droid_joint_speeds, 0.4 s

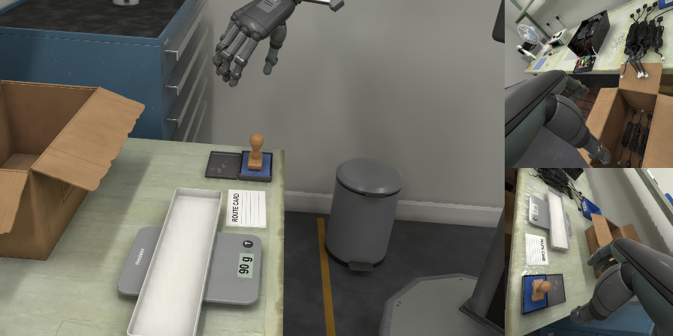R joints -3 71 135 41 -75 32, 478 -497 219, 8 -22 -97, 99 12 5, 95, tips 18 0 148, 25 112 149, 5 112 149, -15 112 145, -33 111 128. L joints 38 16 101 12 -100 13, 729 265 209, 0 0 -100, -100 0 0, 114, tips 18 13 147, 25 -124 148, 5 -124 149, -15 -125 145, -33 -123 122. Torso joints 748. Camera 1179 263 594, -60 -63 -50, -75 66 6

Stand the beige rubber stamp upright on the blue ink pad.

[-0.01, 0.03, -0.01, 0.02, 0.04, 0.00, 0.00, 0.000, -0.022, -0.002, 0.000, 0.019, 0.000, 0.000, 0.023, 0.000, 0.000, 0.022, 0.000, -0.001, 0.017, -0.009, 0.00, 0.00, 0.00, 0.00, 0.00, 0.00, 0.00, 0.000, 0.000, 0.000, 0.000, 0.000, 0.000, 0.000, 0.000, 0.000, 0.000, 0.000, 0.000, 0.000, 0.000, 0.000, 0.000]
